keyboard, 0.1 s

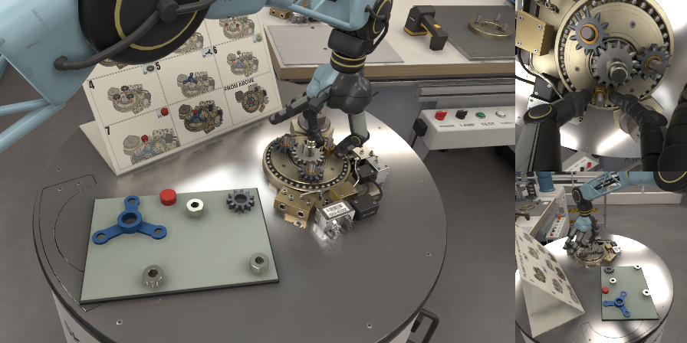R 184 537 688, 1 100 1, -75 0 66, 24, tips 0 -26 175, 30 123 159, 0 21 177, -30 126 155. Base. Camera 584, 5 67 74, 100 -7 0

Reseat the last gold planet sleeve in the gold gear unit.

> r1 s1 z4
